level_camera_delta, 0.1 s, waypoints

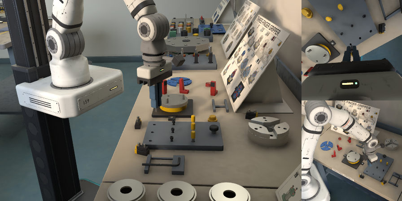R -3 373 862, -1 100 -1, -60 -1 -80, 7. Base. Camera 468, -2 39 92, 100 5 0

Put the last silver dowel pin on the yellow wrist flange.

R508499532501500499493 B501500500
